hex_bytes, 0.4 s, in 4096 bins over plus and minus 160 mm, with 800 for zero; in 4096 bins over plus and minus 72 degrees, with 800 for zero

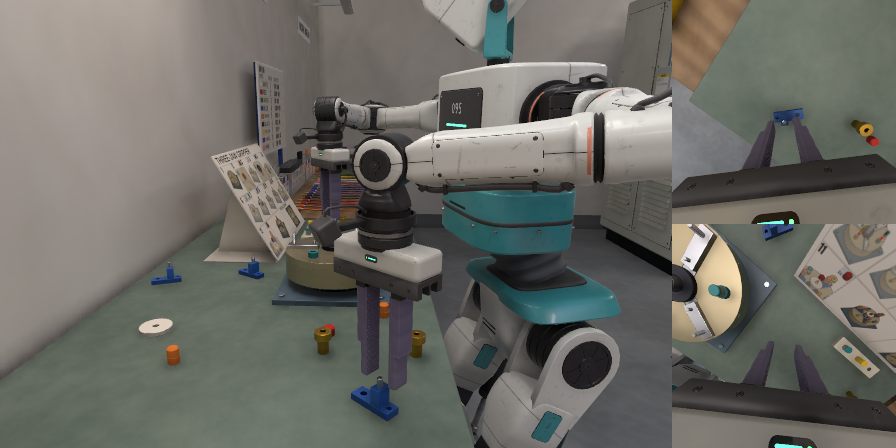R -17 261 1145, 0 100 0, -45 1 89, 38. L 55 317 510, 0 100 1, -69 0 73, 34. Base. Camera 1192, 0 24 97, 100 1 0

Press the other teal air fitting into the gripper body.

77CD0C9667FE804A08B30800800800800800800BC6800800800
